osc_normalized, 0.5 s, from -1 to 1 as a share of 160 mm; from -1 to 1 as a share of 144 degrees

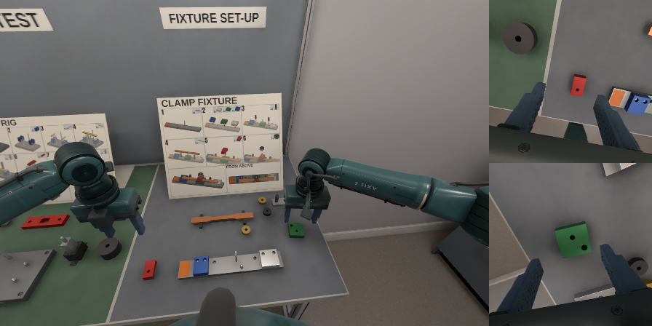R 458 -212 63, -1 -1 -100, 15 99 -1, 70. L 415 244 144, 0 0 -100, 0 -100 0, 60. Base. Head -6 40. Camera 114 -9 583, 76 -8 -64, -10 -99 0

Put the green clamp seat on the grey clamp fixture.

[-0.013, 0.012, -0.082, 0.000, 0.001, 0.004, -0.09, 0.000, 0.000, 0.000, 0.000, 0.000, 0.000, -0.08, 0.000, 0.000, 0.000, 0.000, 0.000]
